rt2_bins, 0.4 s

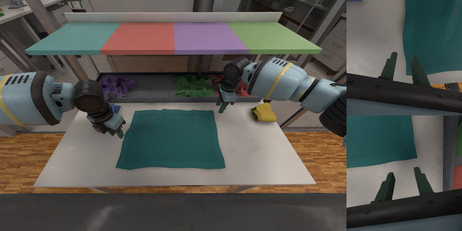R 595 -234 873, 0 0 -100, 100 0 0, 41. L 435 231 888, 0 0 -100, -33 -94 0, 30. Base. Head 0 52. Camera 177 0 1333, 62 0 -78, 0 -100 0

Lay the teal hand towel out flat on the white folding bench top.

0 128 128 128 128 128 128 161 159 138 138 129 129 95 185 128 128 128 128 128
